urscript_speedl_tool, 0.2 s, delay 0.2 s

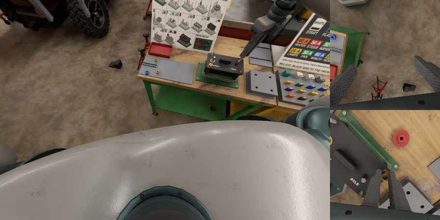R 410 424 469, 0 100 0, 91 0 40, 16. L -369 261 490, 0 100 0, -98 0 -18, 128. Head -10 69. Camera 555, 0 93 36, 100 0 0

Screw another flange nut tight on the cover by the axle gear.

speedl(in_tool([0.005, -0.003, 0.012, 0.00, 0.00, 0.00]), a=5) # right
rq_move(254) # right
speedl(in_tool([0.000, 0.000, 0.000, 0.00, 0.00, 0.00]), a=5) # left
rq_move(0) # left
set_head([0.00, 0.00])
